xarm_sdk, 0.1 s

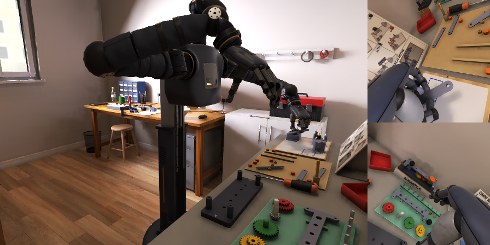R 448 -377 314, 0 0 -100, 100 0 0, 96, tips 15 -12 123, 21 106 124, 4 106 125, -13 107 122, -28 104 102. L 467 246 90, 2 -1 -100, -74 68 -3, 6, tips 18 -32 106, 18 -61 108, 7 -45 63, -10 -43 56, -22 -42 51. Base. Camera 646 -942 388, -57 79 -22, 81 59 0
right.set_servo_cartesian([447.8, -377.1, 313.8, -180.0, -0.1, 90.0])
right.set_gripper_position(850)
right.move_thumb(15.0, -12.0, 123.1)
right.move_index(21.1, 105.7, 124.2)
right.move_middle(4.0, 106.2, 125.3)
right.move_ring(-12.5, 106.7, 121.6)
right.move_little(-28.1, 104.4, 102.2)
left.set_servo_cartesian([466.8, 246.1, 90.1, -178.5, 0.5, -132.6])
left.set_gripper_position(56)
left.move_thumb(18.4, -31.6, 106.4)
left.move_index(18.3, -60.9, 108.3)
left.move_middle(6.8, -44.8, 62.5)
left.move_ring(-9.8, -42.7, 56.1)
left.move_little(-21.7, -41.6, 51.3)
base.move(0.0, 0.0, 0.0)

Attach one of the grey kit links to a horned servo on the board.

right.set_servo_cartesian([447.6, -376.5, 314.2, -180.0, 0.0, 90.0])
right.move_thumb(14.9, -11.9, 123.1)
left.set_servo_cartesian([469.2, 287.0, 97.0, -178.5, 0.5, -144.1])
left.set_gripper_position(0)
left.move_thumb(18.3, -35.0, 104.1)
left.move_index(19.0, -56.0, 105.5)
left.move_middle(6.8, -44.9, 62.4)
left.move_ring(-9.9, -43.0, 55.9)
left.move_little(-21.1, -40.8, 51.9)
